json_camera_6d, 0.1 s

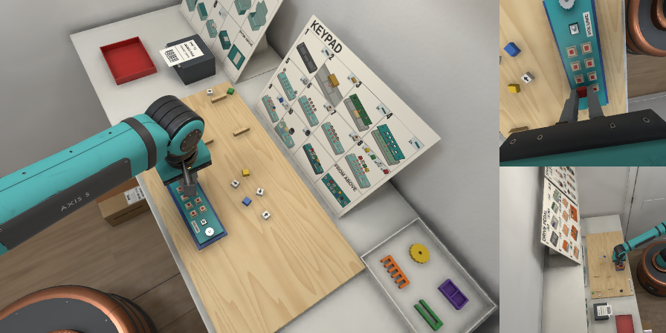R -148 37 716, -7 48 87, -86 42 -30, 17. Camera 721, 7 -48 -87
{"arm": {"position": [-0.148, 0.037, 0.716], "rotation": [0.510, 0.770, -0.383, -0.857, 0.419, -0.298], "gripper": 0.017}}

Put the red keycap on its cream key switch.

{"arm": {"position": [-0.148, 0.035, 0.719], "rotation": [0.510, 0.770, -0.383, -0.857, 0.419, -0.298], "gripper": 0.000}}
